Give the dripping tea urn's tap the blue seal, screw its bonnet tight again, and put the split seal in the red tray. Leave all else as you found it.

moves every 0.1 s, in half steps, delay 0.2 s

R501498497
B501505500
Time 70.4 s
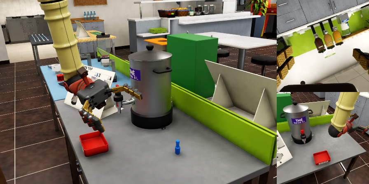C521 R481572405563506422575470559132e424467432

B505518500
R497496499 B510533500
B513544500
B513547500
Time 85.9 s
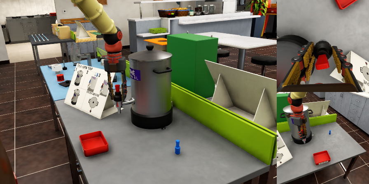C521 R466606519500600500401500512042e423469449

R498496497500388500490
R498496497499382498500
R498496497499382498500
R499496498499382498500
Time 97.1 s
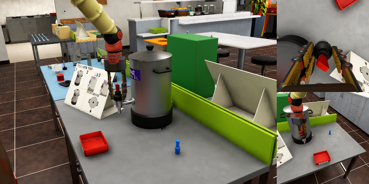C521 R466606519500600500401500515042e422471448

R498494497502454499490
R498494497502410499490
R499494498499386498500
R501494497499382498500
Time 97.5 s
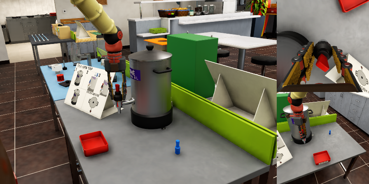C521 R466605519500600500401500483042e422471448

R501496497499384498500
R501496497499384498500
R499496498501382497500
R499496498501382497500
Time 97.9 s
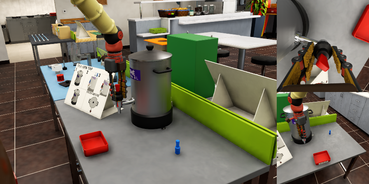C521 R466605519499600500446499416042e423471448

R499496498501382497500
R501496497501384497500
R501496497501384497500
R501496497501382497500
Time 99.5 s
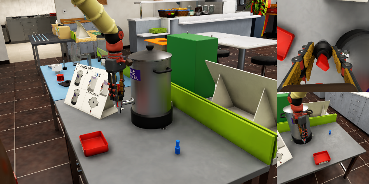C521 R467605519499600499554501584043e423472448

hold
R500496496500500500500
hold
hold
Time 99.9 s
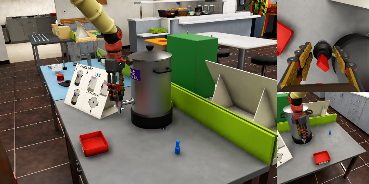C521 R466605519500600500550500587054e422471448

hold
R501496497500546500500
R501496497502594499500
R498496497503616501500
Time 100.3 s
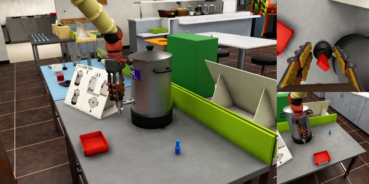C521 R467605519500600500559500581054e422471448

R498496497501616502500
R501496497501616502500
R501496497501618502500
R500496496501618502500
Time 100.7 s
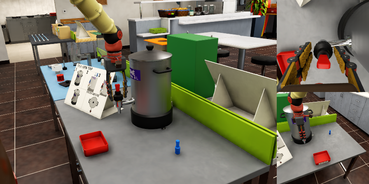C521 R466605519500600500599500511054e422471448

R500496496501618502500
R498496497501616502500
R499496498501616502500
R499496498501616502500
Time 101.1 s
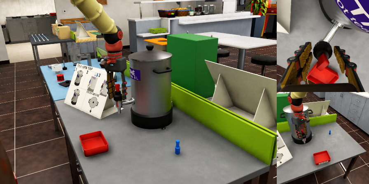C521 R467605519500600500574500433054e422471448

R500496496500618500500
R500496496500618500500
R498496497503616501500
R498496497503616501500
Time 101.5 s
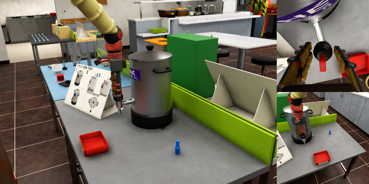C521 R467605519500600499500499400054e422471448

R500496496501616502500
R501496497501618502500
R501498497501618502500
R499496498503616501500
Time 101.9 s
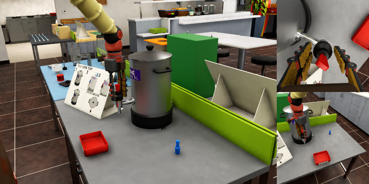C521 R467605519500600500426500433054e422471448

R498496497502612499460
R498494497500586500460
R498496497501556502460
R501496497501528502500
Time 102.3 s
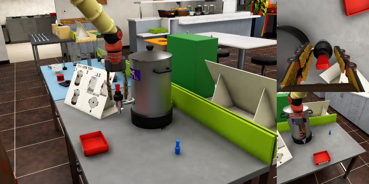C521 R466605519500600500400500502054e422471448

R501498497500510500460
R499496498500500500460
R499496498502492499490
R501496497502454499490
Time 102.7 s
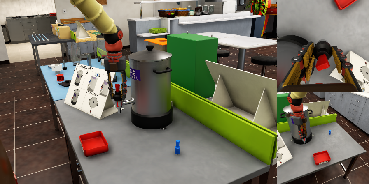C521 R466605519500600500401500514042e422472448

R501496497499410498490
R501496497499386498500
R499496498499384498500
R499496498501384497500
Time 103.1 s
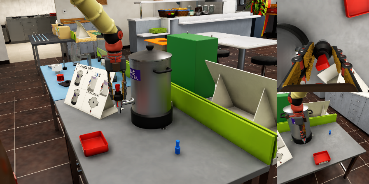C521 R466605519499600500407499463042e422472447

R499496498501382497500
R499496498501382497500
R499496498501382497500
R499496498501382497500
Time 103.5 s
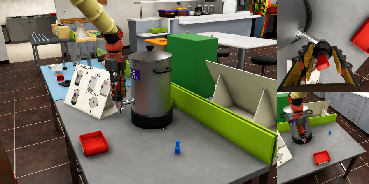C521 R467605519499600499465499406042e422472447

R499496498501384497500
R499496498501384497500
R499496498500382500500
R499496498500382500500
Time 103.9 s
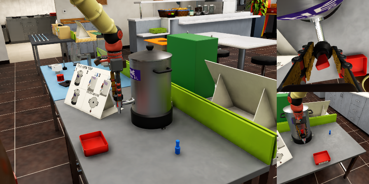C521 R467605519500600500546500411042e422471447

R499498498499384498500
R498498497499384498500
R498498497499382498500
R498498497499382498500
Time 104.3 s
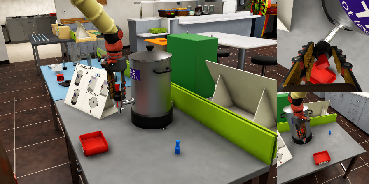C521 R467605519499600500597501475042e422472447

R498498497500382496500
R498498497500384496500
R498498497500388496514
R498498497501412497512
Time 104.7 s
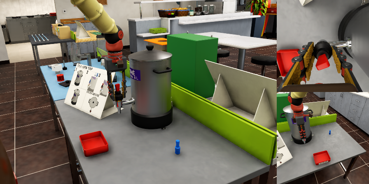C521 R467605519499600500584501555042e422472447

R500496496501442497500
R500496496501472497500
hold
hold
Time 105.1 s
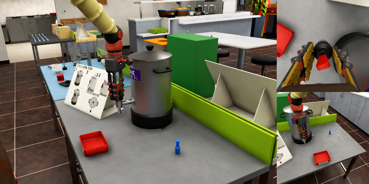C521 R466605519500600500550500586050e422472447

hold
hold
hold
R499496498501546502500
R499496498501594502500
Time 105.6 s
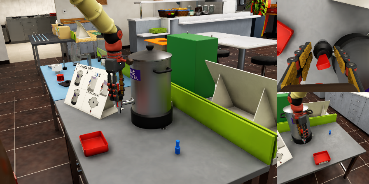C521 R467605519500600500550500587054e422471447

R501496497501616502500
R500496496501616502500
R500496496501618502500
R498496497500618500500
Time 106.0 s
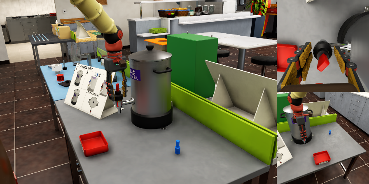C521 R467605519500600500595500531054e422472447

R499496498500616500500
R499496498501616502500
R501496497503618501500
R500496496503618501500
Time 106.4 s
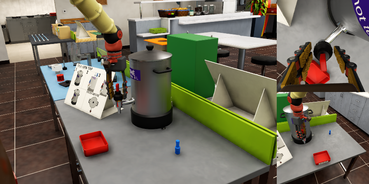C521 R466605519500600500587500450054e422472447

R498496497501616502500
R498496497501616502500
R501496497501616502500
R501496497501616502500
